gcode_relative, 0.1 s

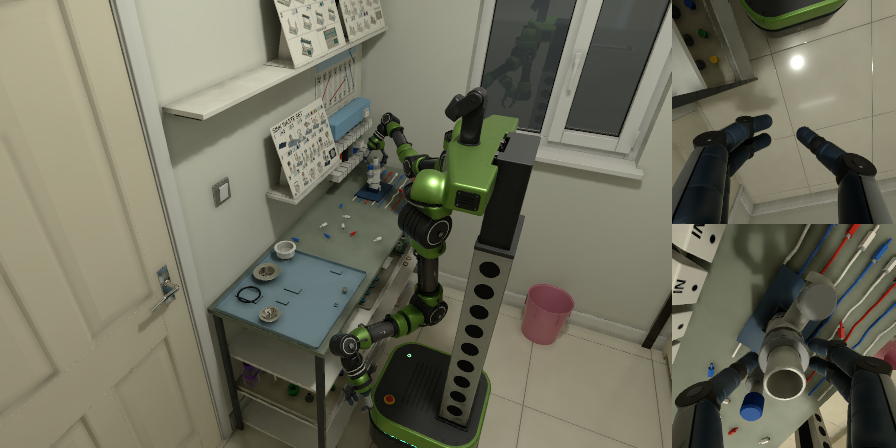R 586 -672 947, -2 -1 -100, -78 -63 2, 53, tips 0 -36 145, 12 34 146, -12 34 146. L 160 477 676, 0 0 -100, -94 35 0, 26, tips 0 22 146, 12 -21 146, -12 -21 146. Base. Camera -166 1298 1980, 37 -74 -56, -89 -45 0

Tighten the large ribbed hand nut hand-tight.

T1 G91 G1 X0.4 Y1.0 Z-0.5 A0.4 B0.2 C2.4 S53.7
T2 G91 G1 X0.0 Y0.0 Z0.0 A0.0 B0.0 C0.0 S26.1
